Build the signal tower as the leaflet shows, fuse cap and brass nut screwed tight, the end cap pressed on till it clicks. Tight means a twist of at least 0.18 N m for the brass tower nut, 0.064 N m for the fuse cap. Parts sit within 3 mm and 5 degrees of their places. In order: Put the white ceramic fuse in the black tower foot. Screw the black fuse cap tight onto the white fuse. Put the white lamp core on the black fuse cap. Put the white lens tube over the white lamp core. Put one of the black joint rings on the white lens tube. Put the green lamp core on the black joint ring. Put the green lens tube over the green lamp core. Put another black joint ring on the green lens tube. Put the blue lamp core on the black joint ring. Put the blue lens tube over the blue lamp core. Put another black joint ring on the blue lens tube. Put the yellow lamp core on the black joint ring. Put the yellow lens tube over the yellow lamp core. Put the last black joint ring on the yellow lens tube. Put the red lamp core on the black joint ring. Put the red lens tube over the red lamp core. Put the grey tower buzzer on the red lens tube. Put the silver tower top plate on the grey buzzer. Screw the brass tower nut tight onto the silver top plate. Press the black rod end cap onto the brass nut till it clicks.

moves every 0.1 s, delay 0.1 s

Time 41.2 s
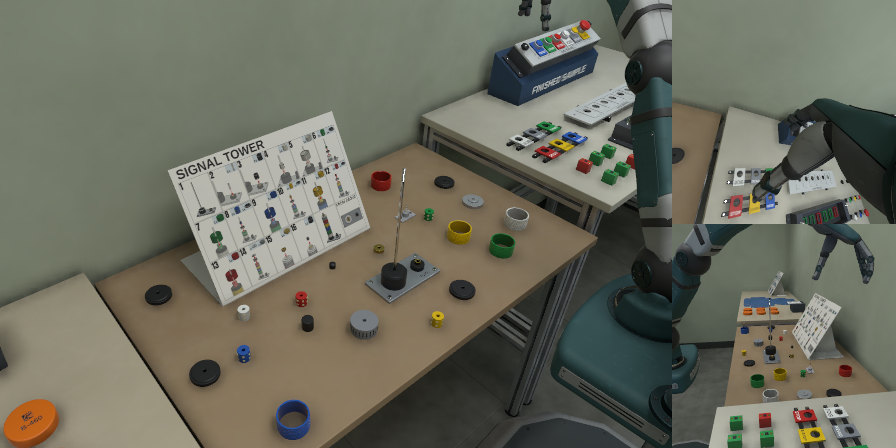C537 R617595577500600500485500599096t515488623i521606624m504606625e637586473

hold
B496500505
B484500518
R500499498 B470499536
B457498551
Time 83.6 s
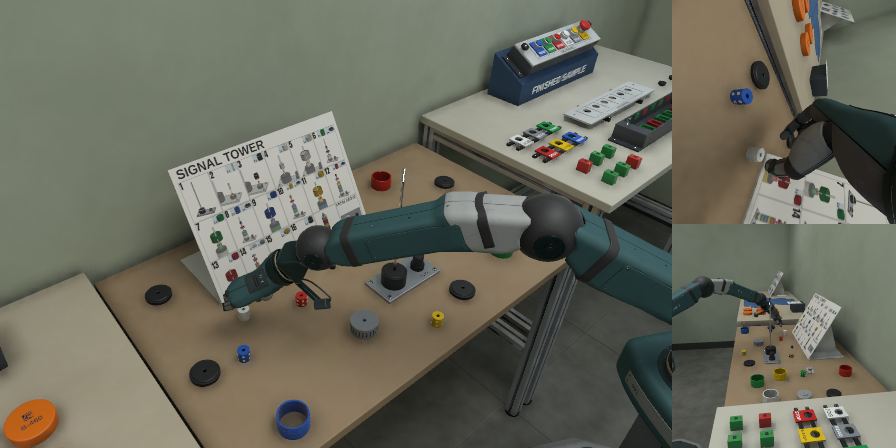C537 R456689437477582552409501459024t515520624i515573625m506543574e576618405

R495524509
R495525510500501501500
R497523509500501501500
R498516507500501500500
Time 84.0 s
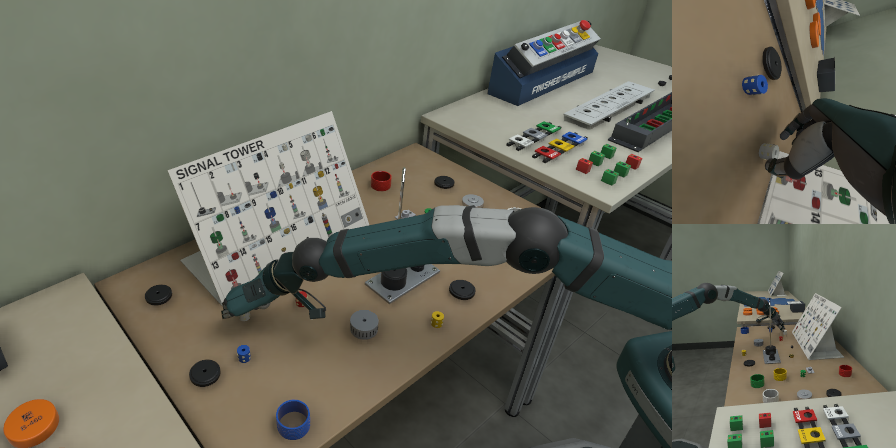C537 R454699441478582553408500460023t515521624i515573625m506543574e573625407

R499508504
R499502502
hold
hold
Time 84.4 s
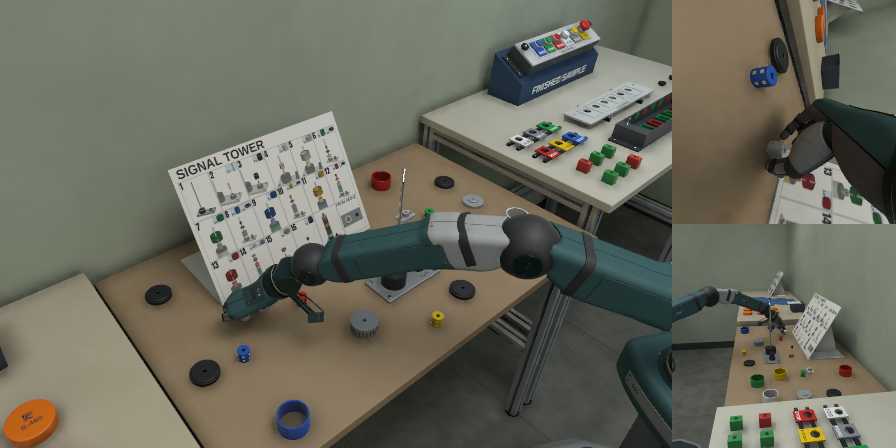C537 R453702442478582553408501461023t515521624i515573625m506543574e572629408

Rt500505500i500495500
hold
Rt500505500i500495500
Rt500504500i500495500
Rt500504500i500495500
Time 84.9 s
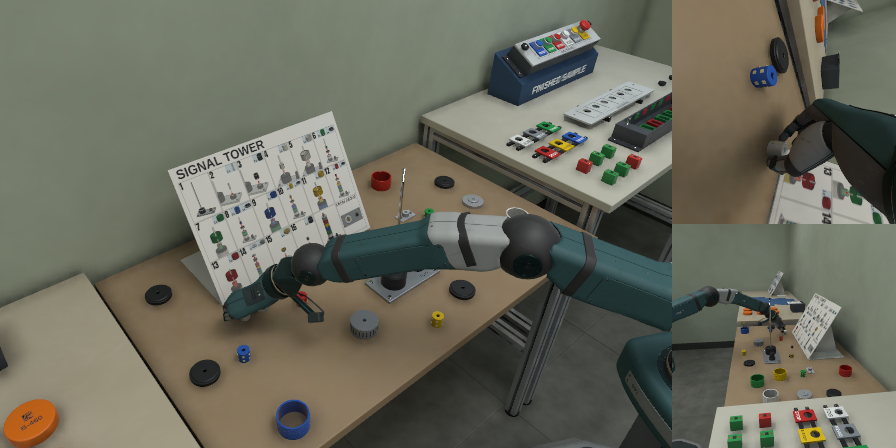C537 R453702442478582553408500461016t515526624i515568625m506543574e572629408

Rt500504500i500494500
Rt500504500i500494500
Rt500501500i500498500
Rt501506498i501494498m500500499
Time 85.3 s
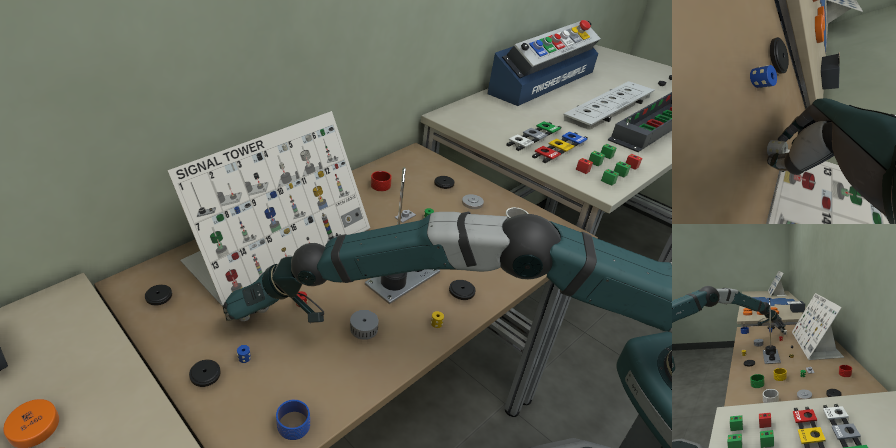C537 R453702442478582553408500461010t515528625i515564626m506543574e572629408

Rt501511497i502489496m500500497
R500498500t501515495i502486495
R501491500t501514496m500500497
R502481501t501515496i502486496m500500497
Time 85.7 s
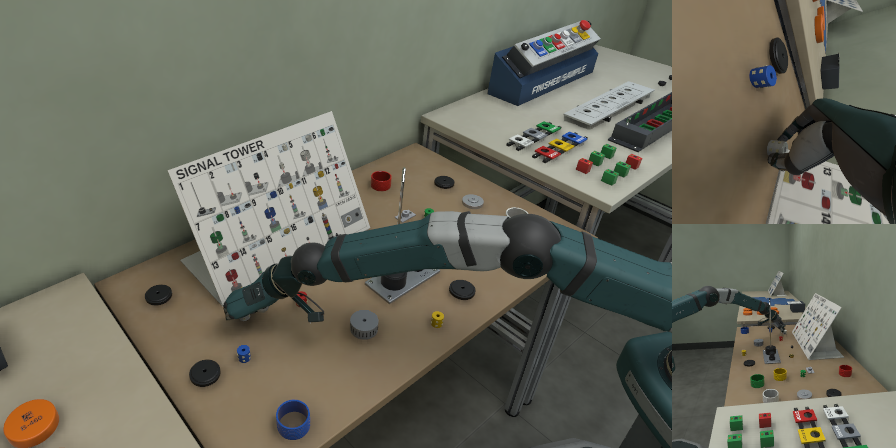C537 R453701442478582553408501461009t515530624i515562625m507543572e572629408

R508470504500501500500m500500497
R514461507m500500497
R520455508500502500500
R524454509500502500500t501514496m500500497
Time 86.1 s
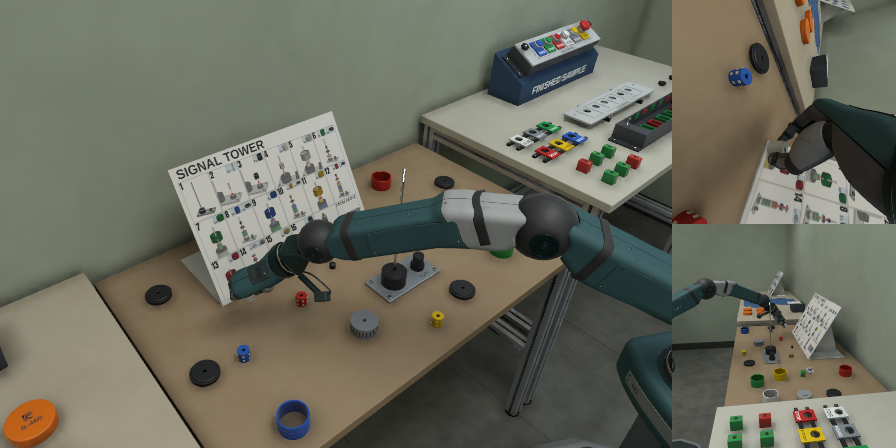C537 R458687444478582553407500462009t515530624i515563625m507544568e576620408

R527455509500503500500
R530457510499503499500m500500497
R532459510500503499500
R534459509500503499500m500501498
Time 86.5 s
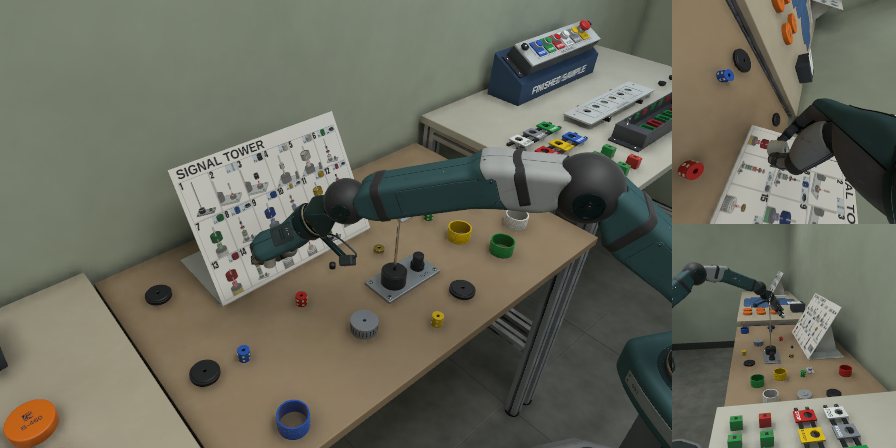C537 R470668448480582554406500466009t515530624i515563626m507544565e587602408

R534459510500503499500
R534460511500504499500
R534462512500504499500
R534462514500504500500
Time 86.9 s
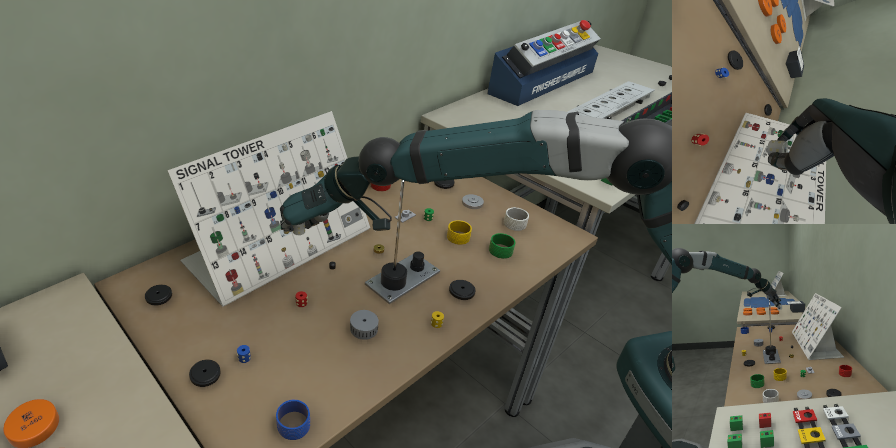C537 R485651452483582555405500470009t515530624i515563626m507545564e600589406

R533462514500504500500
R533462515500505499500
R535463515499505499500
R538463515500505499500
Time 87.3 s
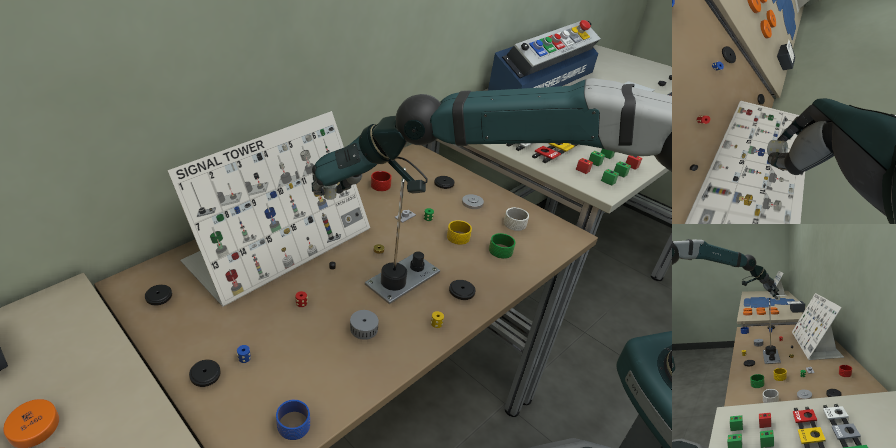C537 R499634457486582556403500476009t515530624i515563626m507545564e613580404

R541465514500505499500
R543469514500506499500
R543479514500506500500
R541490514500506500500
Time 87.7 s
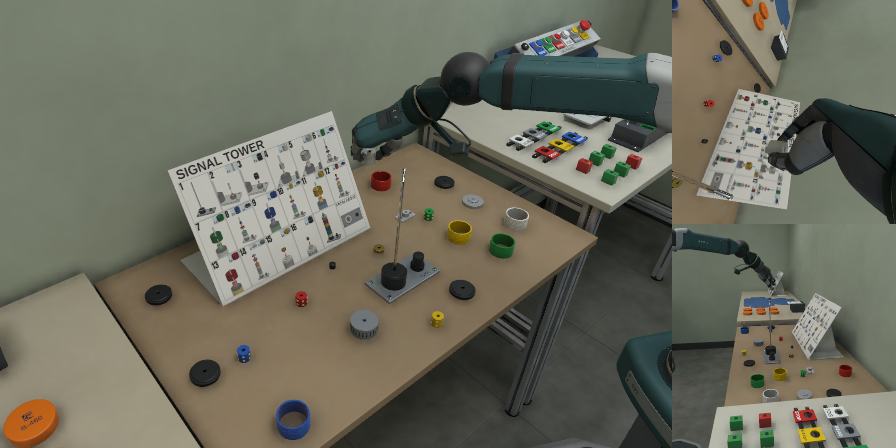C537 R517620463490582557401500484009t515530624i515563626m507545564e627574400

R534503512500505499500
R526512510500504499500
R515516507
R507514503
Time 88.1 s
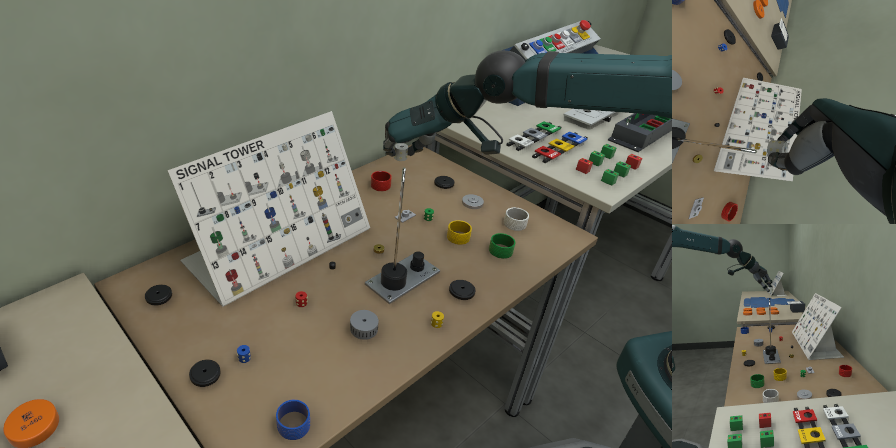C537 R530622466494582557400500490009t515530624i515563626m507545564e637572396

R502509502
R501503501500501500500
hold
hold
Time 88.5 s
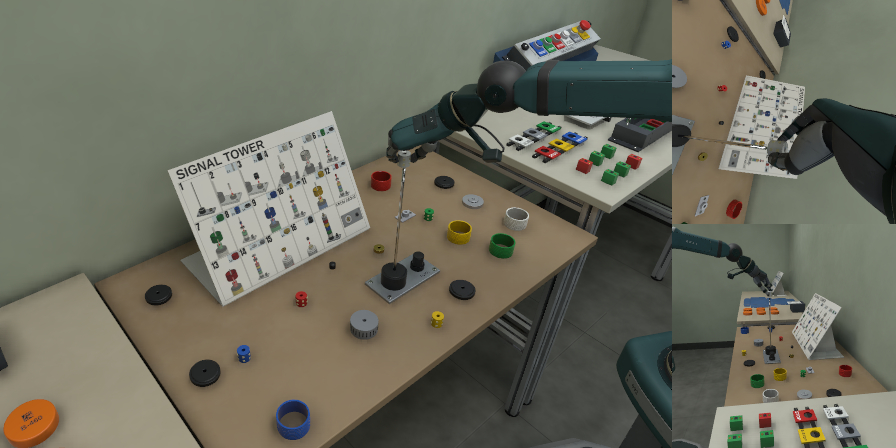C537 R531625467495582557400500491009t515530624i515563626m507545564e638571396

hold
R501501501
R502503501
R501504500
R500504500
